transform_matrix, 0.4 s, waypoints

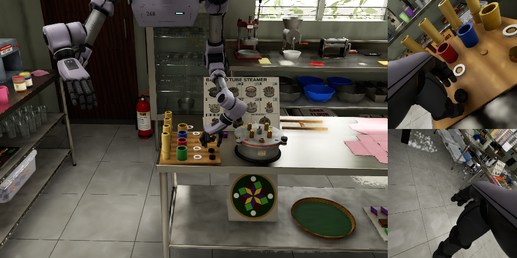R 481 -310 413, 0 0 -100, 82 57 0, 96, tips 15 -12 123, 26 105 124, 5 106 125, -16 106 122, -40 102 103. L 181 192 53, 0 0 -100, 17 99 0, 44, tips 14 -17 124, 23 -76 125, 5 -76 125, -11 -40 66, -27 -38 59. Base. Camera 1582 -103 806, -90 13 -43, 14 99 0
right matrix: -0.571 0.821 -0.001 0.481 0.821 0.571 0.001 -0.310 0.001 0.000 -1.000 0.413; gripper: 0.096; thumb: 0.015 -0.012 0.123; index: 0.026 0.105 0.124; middle: 0.005 0.106 0.125; ring: -0.016 0.106 0.122; little: -0.040 0.102 0.103
left matrix: -0.986 0.169 0.001 0.181 0.169 0.986 0.001 0.192 -0.001 0.001 -1.000 0.053; gripper: 0.044; thumb: 0.014 -0.017 0.124; index: 0.023 -0.076 0.125; middle: 0.005 -0.076 0.125; ring: -0.011 -0.040 0.066; little: -0.027 -0.038 0.059
base: 0.000 0.000 0.000

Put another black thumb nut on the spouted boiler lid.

right matrix: -0.571 0.821 -0.001 0.481 0.821 0.571 0.002 -0.310 0.002 0.000 -1.000 0.413
left matrix: -0.986 0.169 0.002 0.182 0.169 0.986 0.002 0.192 -0.002 0.002 -1.000 0.027; gripper: 0.043; thumb: 0.015 -0.018 0.124
